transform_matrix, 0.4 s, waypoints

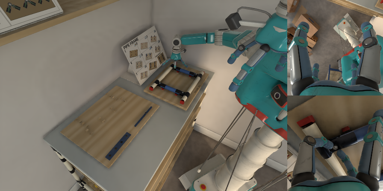R 44 -747 849, -3 6 -100, 62 78 3, 16, tips 0 -15 111, 90 0 114, 0 14 112, -96 0 109. L 417 -18 1390, 0 0 -100, 0 -100 0, 126, tips 0 73 123, 73 0 123, 0 -73 123, -73 0 123. Base. Camera 770 129 1616, -33 -64 -70, -89 45 0
right matrix: -0.784 0.620 -0.034 0.044 0.617 0.784 0.062 -0.747 0.065 0.027 -0.998 0.849; gripper: 0.016; thumb: 0.000 -0.015 0.111; index: 0.090 0.000 0.114; middle: 0.000 0.014 0.112; ring: -0.096 0.000 0.109
left matrix: 1.000 0.000 -0.004 0.417 0.000 -1.000 0.002 -0.018 -0.004 -0.002 -1.000 1.390; gripper: 0.126; thumb: 0.000 0.073 0.123; index: 0.073 0.000 0.123; middle: 0.000 -0.073 0.123; ring: -0.073 0.000 0.123
base: 0.000 0.000 0.000

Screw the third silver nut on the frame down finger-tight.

right matrix: -0.779 0.627 -0.034 0.045 0.624 0.779 0.062 -0.747 0.065 0.027 -0.998 0.847; gripper: 0.004; thumb: 0.000 -0.010 0.111; index: 0.096 0.000 0.109; middle: 0.000 0.008 0.112
